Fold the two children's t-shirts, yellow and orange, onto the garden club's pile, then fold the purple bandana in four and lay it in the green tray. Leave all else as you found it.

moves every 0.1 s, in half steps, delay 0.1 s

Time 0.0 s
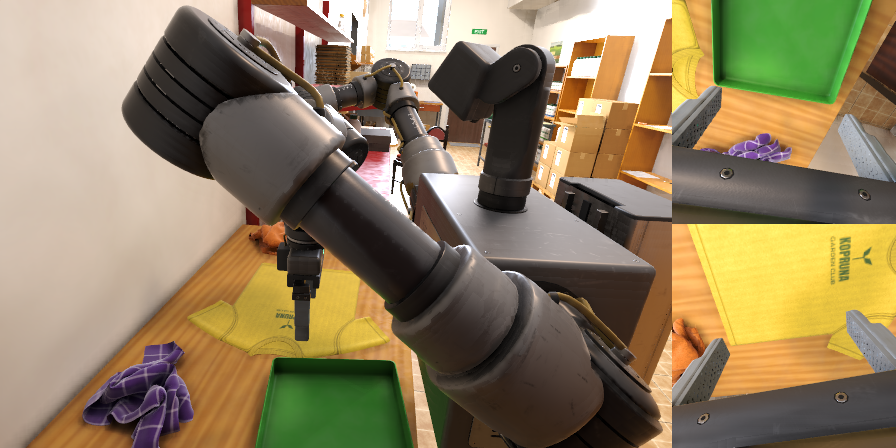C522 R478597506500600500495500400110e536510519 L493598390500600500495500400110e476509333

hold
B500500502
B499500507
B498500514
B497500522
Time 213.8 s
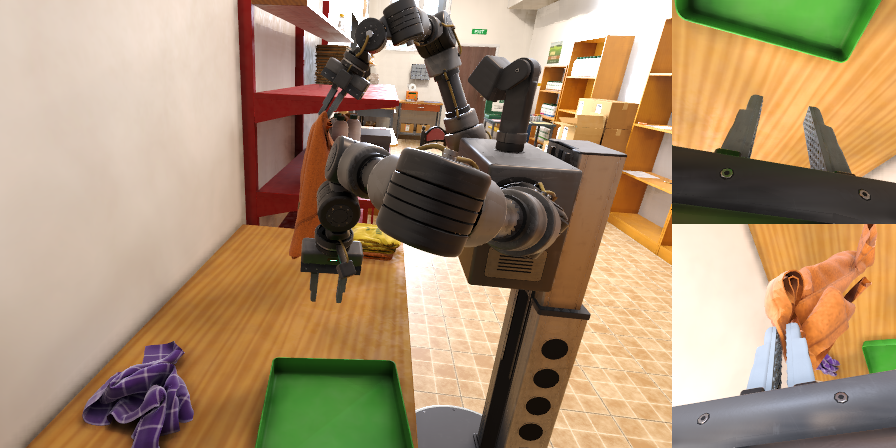C522 R495531513451587507584550480007e570478556 L501610424494598520400494495040e528535354

hold
hold
hold
hold
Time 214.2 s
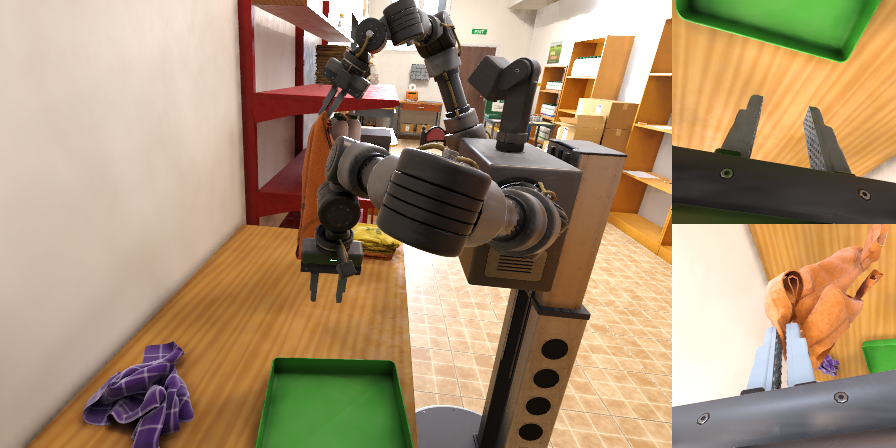C522 R495531513451587507584550480007e570478556 L501610424494598520400494495040e528535354

hold
hold
hold
hold
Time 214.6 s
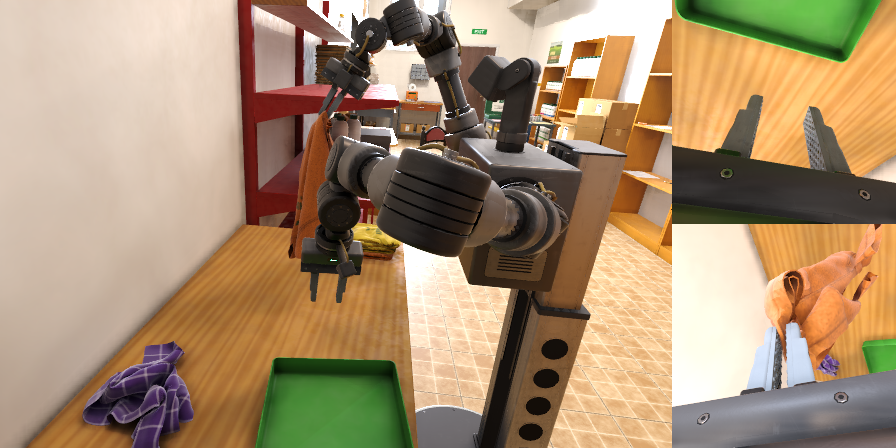C522 R495531513451587507584550480007e570478556 L501610424494598520400494495040e528535354

hold
hold
hold
hold
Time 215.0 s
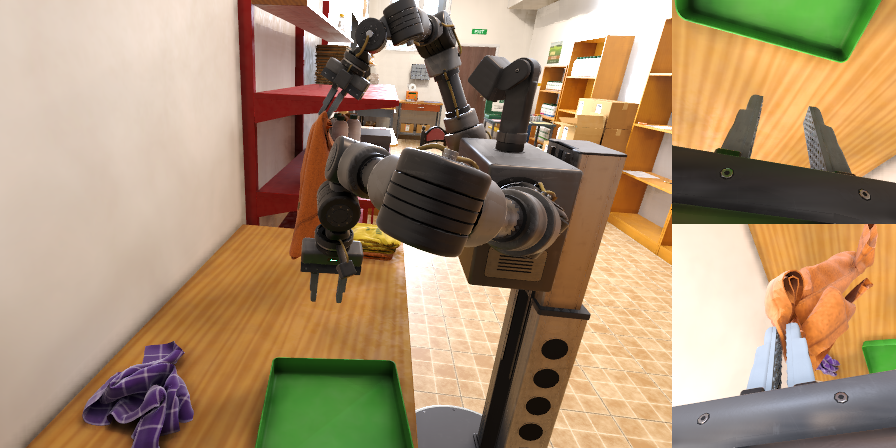C522 R495531513451587507584550480007e570478556 L501610424494598520400494495040e528535354

hold
hold
hold
hold
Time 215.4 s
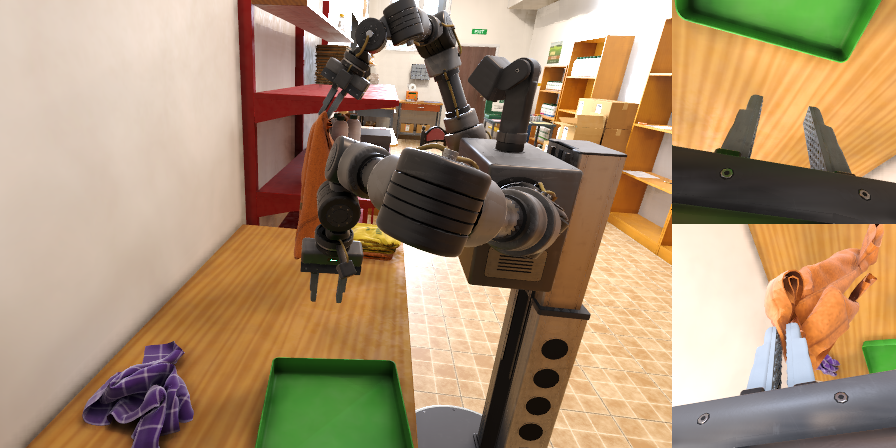C522 R495531513451587507584550480007e570478556 L501610424494598520400494495040e528535354

hold
hold
hold
hold
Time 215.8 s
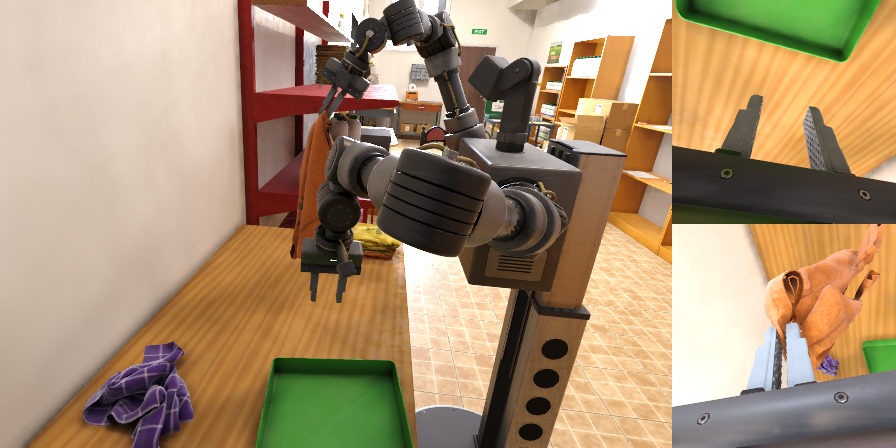C522 R495531513451587507584550480007e570478556 L501610424494598520400494495040e528535354

hold
hold
hold
hold
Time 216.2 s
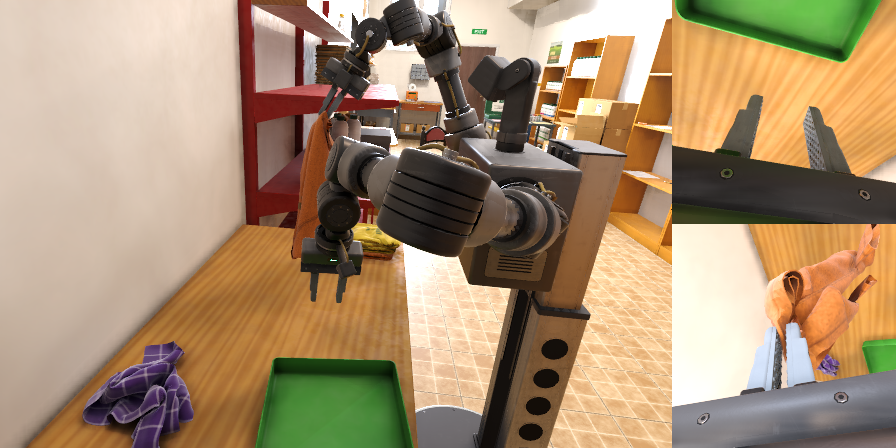C522 R495531513451587507584550480007e570478556 L501610424494598520400494495040e528535354

hold
hold
hold
hold
